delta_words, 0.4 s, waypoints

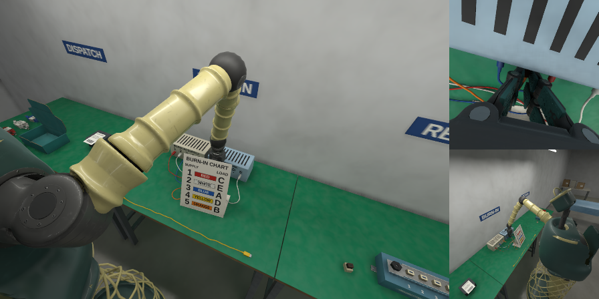R -3 884 832, 0 100 0, 91 0 -41, 10. Base. Camera 945, 3 65 76, 100 -5 0

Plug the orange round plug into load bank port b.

R right 4 away 9 tipaway 0 close 10 B500500500
